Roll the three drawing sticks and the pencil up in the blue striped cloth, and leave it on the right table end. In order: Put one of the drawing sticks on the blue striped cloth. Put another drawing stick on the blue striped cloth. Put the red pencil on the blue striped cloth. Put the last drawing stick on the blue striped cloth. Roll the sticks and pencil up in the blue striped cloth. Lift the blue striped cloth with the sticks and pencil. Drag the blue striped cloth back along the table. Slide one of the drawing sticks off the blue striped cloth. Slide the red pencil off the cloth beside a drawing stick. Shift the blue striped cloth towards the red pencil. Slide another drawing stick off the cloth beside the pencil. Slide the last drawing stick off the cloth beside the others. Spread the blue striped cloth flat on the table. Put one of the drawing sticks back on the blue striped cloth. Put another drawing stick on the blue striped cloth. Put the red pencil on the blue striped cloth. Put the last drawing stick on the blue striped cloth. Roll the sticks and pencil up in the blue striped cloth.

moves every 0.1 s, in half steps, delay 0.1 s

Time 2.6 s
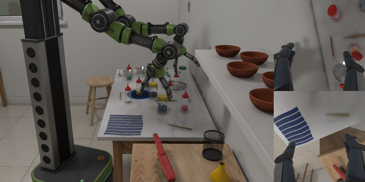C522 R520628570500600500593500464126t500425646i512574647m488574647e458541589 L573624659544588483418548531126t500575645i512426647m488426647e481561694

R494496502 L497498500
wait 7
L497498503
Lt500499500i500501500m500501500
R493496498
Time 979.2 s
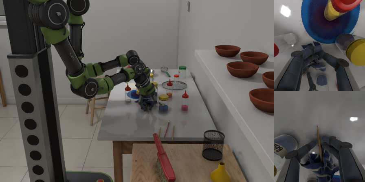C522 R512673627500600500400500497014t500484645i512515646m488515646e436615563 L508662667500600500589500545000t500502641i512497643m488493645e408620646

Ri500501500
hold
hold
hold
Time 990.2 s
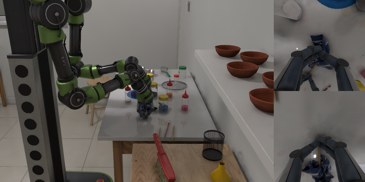C522 R508673601500600499400500503000t500492645i512504646m488506646e424620548 L508666640500600500597500525000t500502641i512497643m488493645e406620650

R489500458m500498499 L497504458497508500500
R491500458500502500500 L497504458498510501500
R491498458500502500500 L497504458500510500500
R491498461500504500500m500499500 L498506460500510500500
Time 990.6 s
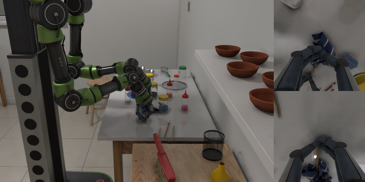C522 R507673594500600500400500505000t500493645i512504646m488504646e420621544 L508667633500600500598500519000t500502641i512497643m488493645e407620651

R491498464 L499504464500508500500
R492500471t500501499i500499499 L497502471
R494500479 L496502480499504498500
R495500488
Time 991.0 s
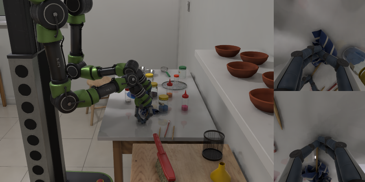C522 R505673588500600500400500506000t500493645i512504646m488504646e417621541 L507668627500600500599500515000t500502641i512497643m488493645e409621652

Rt500501500i500499500
L499500498
hold
hold
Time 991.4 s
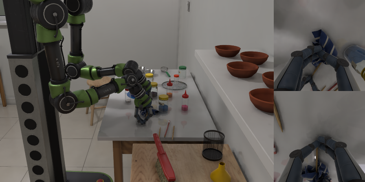C522 R505673587500600500400500506000t500493645i512504646m488504646e416621540 L507668626501600499599499514000t500502641i512497643m488493645e408621652

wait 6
L499498498501500502500
hold
hold
R500496500
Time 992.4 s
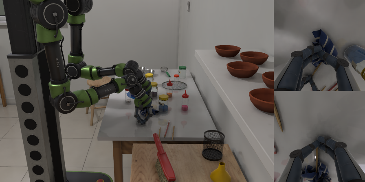C522 R505673587500600500400500506000t500493645i512504646m488504646e416621540 L507668626500600500599500514000t500502641i512497643m488493645e409621652

R498492501t500499500i500502500m500502500
R498490501t500495500i500507500m500507500
R497490500t500491501i500510501m500510501
R499492498i500509501m500509501
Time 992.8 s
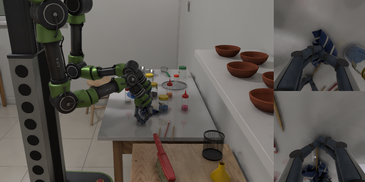C522 R505672587500600500400500506000t500492645i512506646m488506646e416621540 L507668626500600500599500514000t500502641i512497643m488493645e409621652

hold
Ri500503500
hold
hold
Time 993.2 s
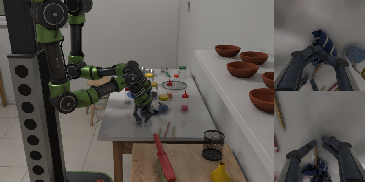C522 R505671587500600500400500506013t500484646i512514647m488515647e416621540 L507668626500600500599500514000t500502641i512497643m488493645e409621652

hold
hold
hold
hold
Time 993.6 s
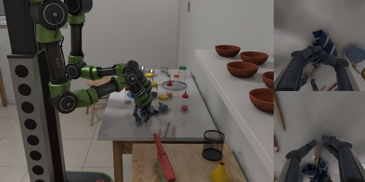C522 R505671587500600500400500506014t500484646i512515647m488515647e416621540 L507668626500600500599500514000t500502641i512497643m488493645e409621652

hold
R499498506500502500500 L499500506
R500494510500504500500 L500500510
R504492517500506500500 L500500516500498500500
R506492523500508500500 L500500518
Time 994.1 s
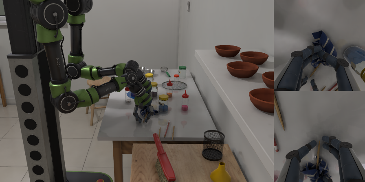C522 R505671588500600500400500508014t500484646i512515647m488515647e417621541 L508668627500600500599500514000t500502641i512497643m488493645e409621652

R507494528500510500500 L501498520499496498500
R508496529500510500500 L504498520
R509498526500510500500 L504498520502496499500
R507500525500510500500 L504498520
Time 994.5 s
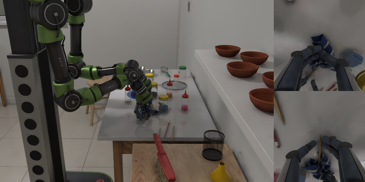C522 R507670593500600500401500513014t500484646i512515647m488515647e420621544 L508668630500600499599500516000t500502641i512497643m488493645e408620652

R508500522500508500500 L501498517
R505498519500506500500 L500498516500498500500
R503498510
hold
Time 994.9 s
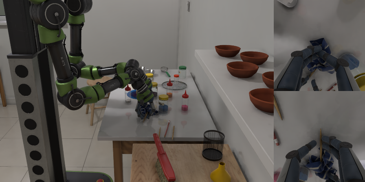C522 R508670597499600499402500518014t500484646i512515647m488515647e423620546 L509668633500600500598500518000t500502641i512497643m488493645e408620651

hold
hold
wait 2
R496502501502504499500
R493502501502508499500
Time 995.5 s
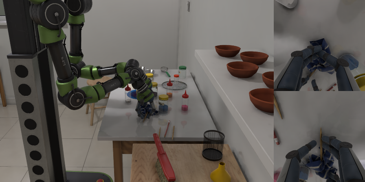C522 R509670597500600500402500518014t500484646i512515647m488515647e424620547 L509668634500600500598500518000t500502641i512497643m488493645e408620651

R493504501502510499500
R493504501502510499500
hold
hold
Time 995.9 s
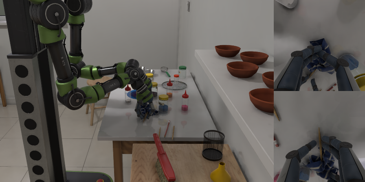C522 R508671597500600501403500524014t500484646i512515647m488515647e424620547 L509668634500600500598500518000t500502641i512497643m488493645e408620651

hold
R497500500
R497504500
R497508500
R499510498
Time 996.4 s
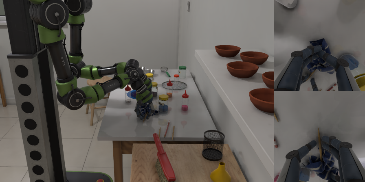C522 R508672597500600501403500524014t500484646i512515647m488515647e423620547 L509668634500600500598500518000t500502641i512497643m488493645e408620651

R500510500
R500508500
R499498498
R497498500
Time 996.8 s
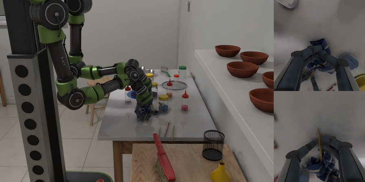C522 R508673597500600500403500524014t500484645i512515647m488515647e423620547 L509668634500600500598500518000t500502641i512497643m488493645e408620651

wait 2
Rt500499500
hold
Rt500502500i500498500m500498500
Rt500502499m500498499
Rt500509497i500494498m500493498
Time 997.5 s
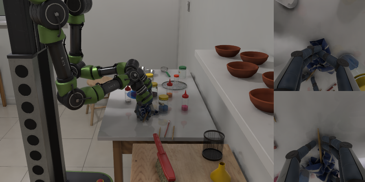C522 R507673597500600501403500524013t500485646i512514647m488514647e423620547 L509668634500600500598500518000t500502641i512497643m488493645e408620651

Rt500504500i500496500m500496500
Rt500506498i500495498m500496498
Rt500497502i500501501m500501501
R498502501t500501500i500499500m500499500
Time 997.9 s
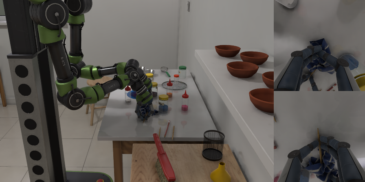C522 R507673597500600501403500524002t500491644i512509646m488509645e423620547 L509668634500600500598500518000t500502641i512497643m488493645e408620651

R498506501t500497501i500502501m500502501
R499510498t500502500i500498500m500499500
R499512498t500504499i500497499m500497499
hold
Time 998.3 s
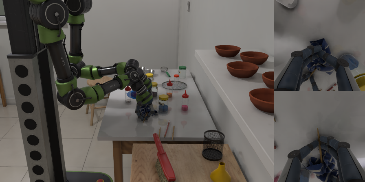C522 R508673597501600501403500524003t500490645i512510646m488510646e423620547 L509668634500600500598500518000t500502641i512497643m488493645e408620651

R496510498498500501500
hold
hold
hold
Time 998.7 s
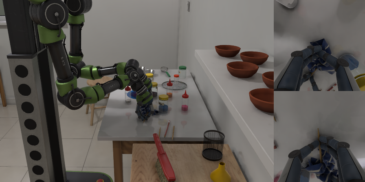C522 R508673598501600500403501524000t500492644i512508645m488509646e424620547 L509668634500600500598500518000t500502641i512497643m488493645e408620651

hold
hold
hold
hold
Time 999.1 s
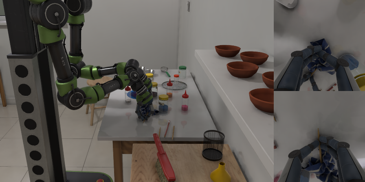C522 R508673598501600500403501524000t500492644i512508645m488509645e424620547 L509668634500600500598500518000t500502641i512497643m488493645e408620651

R496510498
hold
hold
Ri500498500
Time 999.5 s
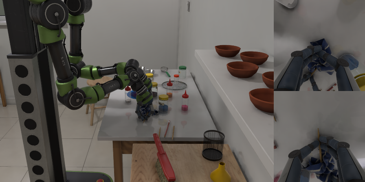C522 R508673598501600500403501524000t500492644i512508645m488509645e424620547 L509668634500600500598500518000t500502641i512497643m488493645e408620651

hold
hold
hold
L498500501
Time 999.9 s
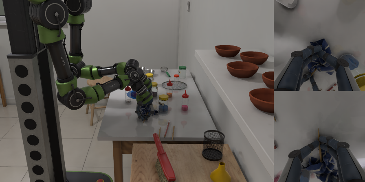C522 R508673598501600500403501524000t500492644i512508645m488509645e424620547 L509668634500600500598500518000t500502641i512497643m488493645e408620651

L500500503
L499500506500498500500
L500498510
L500498513
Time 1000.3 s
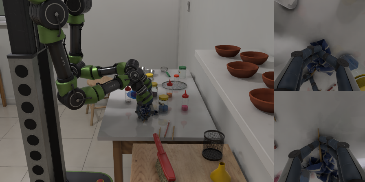C522 R508673598501600500403501524000t500492644i512508645m488509645e424620547 L509668634500600500598500518000t500502641i512497643m488493645e408620651

L500500513500498500500
L500500513
L499502514500496500500
L499500514
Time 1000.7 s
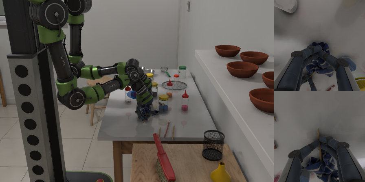C522 R508673598501600500403501524000t500492644i512508645m488509645e424620547 L509668637500600500598500519000t500502641i512497643m488493645e408620651

L499502514500496500500
L500502513
L499502514
L499500514502498499500
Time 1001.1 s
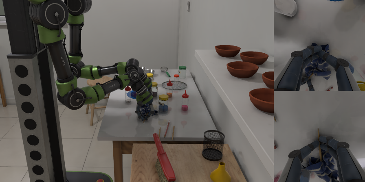C522 R508673598501600500403501524000t500492644i512508645m488509645e424620547 L509669639500600500598500521000t500502641i512497643m488493645e407620650

L499500514502496499500
L500500513
L500502513
L500500513500498500500
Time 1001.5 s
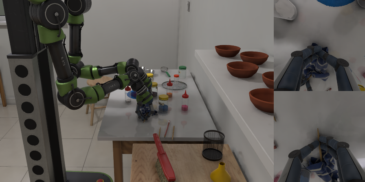C522 R508673598501600500403501524000t500492644i512508645m488509645e424620547 L509669642501600500597499523000t500502641i512497643m488493645e407620650

L501500514500496500500
L500498516
L500498513500496500500
L499498514
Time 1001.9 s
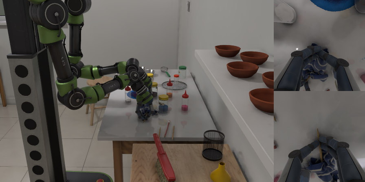C522 R508673598501600500403501524000t500492644i512507645m488509645e424620547 L509669644501600500597499525000t500502641i512497643m488493645e407620650

L500498513500496500500
L501498514500496500500
L501498514501496502500
Rt500501500i500501500 L500498516501496502500
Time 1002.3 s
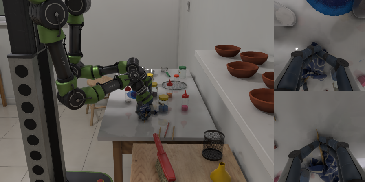C522 R508673598501600500403501524000t500492644i512507645m488509645e424620547 L510669646500600500596500527000t500502641i512497643m488493645e407620649

Rm500499500 L499498514500496500500
L499498514500496500500
Ri500499500 L499498514500496500500
L500496513500496500500
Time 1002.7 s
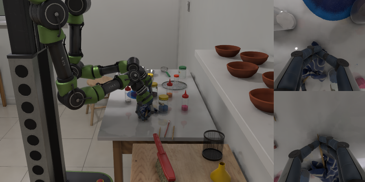C522 R508673598501600500403501524000t500492644i512507645m488509645e424620547 L510669649500600500596500529000t500502641i512497643m488493645e407620649

L499496514502496499500
L499496514502496499500
L497498513500496500500
Ri500501500 L497498513500496500500
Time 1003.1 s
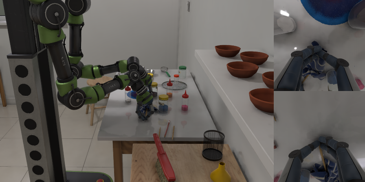C522 R508673598501600500403501524000t500492644i512506645m488508645e424620547 L510668652500600500595500532000t500502641i512497643m488493645e407620648

L497498513500496500500
L499496514500496500500
L499496514500496500500
L499496514500496500500
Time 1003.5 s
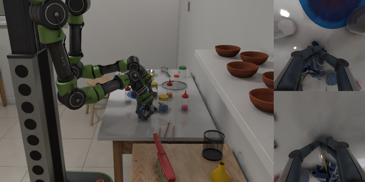C522 R508673598501600500403501524000t500492644i512507645m488508645e424620547 L509668654500600500594500534000t500502641i512497643m488493645e407620648

Rm500499500 L499498514500496500500
L499498514500496500500
L499496514500494500500
L499496514
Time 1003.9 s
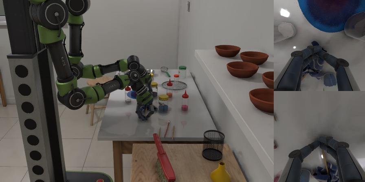C522 R508673598501600500403501524000t500493644i512507645m488507645e424620547 L509668657500600500593500536000t500502641i512497643m488493645e407620648

L499496514502496499500
L497498513502496499500
L498498510
L498498507
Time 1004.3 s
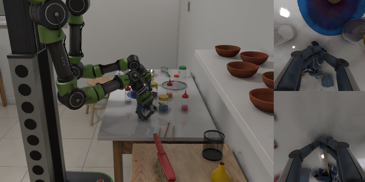C522 R508673598501600500403501524000t500493644i512507645m488507645e424620547 L509667659500600500592500539000t500502641i512497643m488493645e407620647

L498498507500498500500
hold
hold
hold
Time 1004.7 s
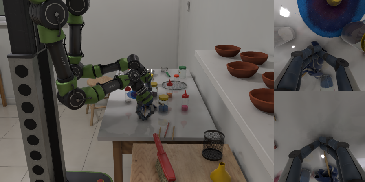C522 R508673598501600500403501524000t500493644i512507645m488507645e424620547 L509667660500600500592500540000t500502641i512497643m488493645e407620647

R496500498500500500500
R493502498t500499501i500501501m500501501
R493498498t500496501i500504501m500504501
R495496497t500494501i500506501m500505501
R496494498t500494501m500505501
R499496498t500495501
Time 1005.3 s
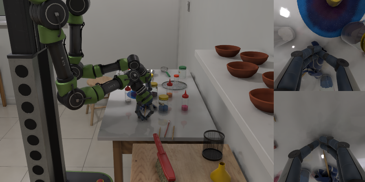C522 R507673598501600500403501524003t500490645i512510646m488510646e423620547 L509667660500600500592500540000t500502641i512497643m488493645e407620647

Rt500498501
hold
hold
R499492506501498502500
R500486513500496503500
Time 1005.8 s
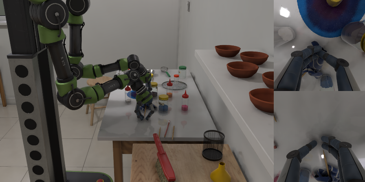C522 R507673597501600500403501524011t500485646i512513646m488513646e423620547 L509667660500600500592500540000t500502641i512497643m488493645e407620647

R501480523500494503500
R501482530498492501500m500501500
R502486537500490500500
R504492543500490500500
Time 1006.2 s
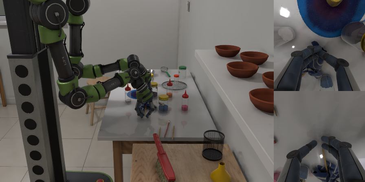C522 R508670601499600500402499521011t500485646i512513646m488513647e425620549 L509667660500600500592500540000t500502641i512497643m488493645e407620647

R503496544500492500500
R503498544500492500500i500501500
R501498546500492500500
R501498546500492500500
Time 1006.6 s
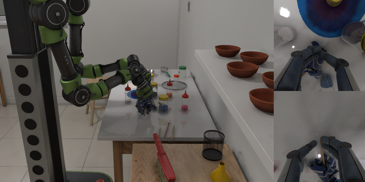C522 R509669608499600499401499516011t500485646i512513646m488513647e428619553 L509667660500600500592500540000t500502641i512497643m488493645e407620647

R499498540500494500500
R498498530502494499500
R498500517
hold
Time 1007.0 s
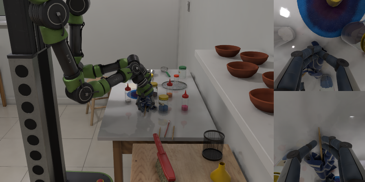C522 R509669616499600499401499512011t500485646i512514646m488513647e431617557 L509667660500600500592500540000t500502641i512497643m488493645e407620647

hold
hold
R499498498t500505499i500497500m500496500
R497498500t500506499i500496500m500495500
R496500498t500506500i500496500m500495500
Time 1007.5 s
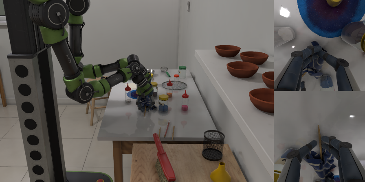C522 R509669617500600500401500511010t500486646i512513646m488513647e431617557 L509667660500600500592500540000t500502641i512497643m488493645e407620647

R494502499t500504500i500496500m500495500
R496504498t500504500i500496500m500495500
R497506500t500503500i500496500
R499508498i500495500m500497500
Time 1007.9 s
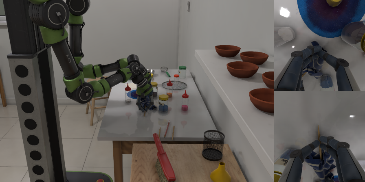C522 R509670617500600500401500511000t500493645i512509646m488507647e431617557 L509667660500600500592500540000t500502641i512497643m488493645e407620647

R499508498t500505498i500496499m500496498
R499508498t500513494i500491496m500489495
R497508497t500519489i500487493m500485492
R497508497t500520488i500485492m500483492
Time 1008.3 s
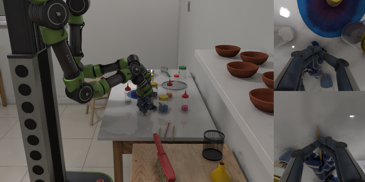C522 R509671617500600500401500511000t500496645i512505646m488504646e431617557 L509667660500600500592500540000t500502641i512497643m488493645e407620647

R496508498t500517490i500487493m500485492
R497508500t500512494i500491496m500488495
R498506501t500512493i500490495m500488494
R500508500t500513493
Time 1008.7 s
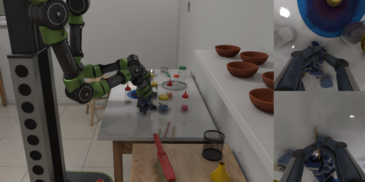C522 R508673617500600500401500511000t500499643i512503645m488502646e431618557 L509667660500600500592500540000t500502641i512497643m488493645e407620647

R500508500t500513493i500490495m500488494
R500508500t500515491i500488494m500486493
R499498498t500516491
Rt500516490i500487493m500486493
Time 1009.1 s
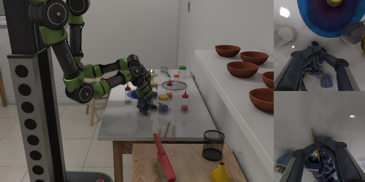C522 R509673617500600500401500511000t500499643i512503645m488502645e431617557 L509667660500600500592500540000t500502641i512497643m488493645e407620647

Rt500517489m500485492
Ri500486493
hold
hold
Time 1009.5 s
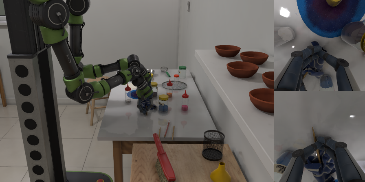C522 R509673617500600500401500511000t500500643i512503645m488502645e431618557 L509667660500600500592500540000t500502641i512497643m488493645e407620647

hold
hold
R499500498
R499504498
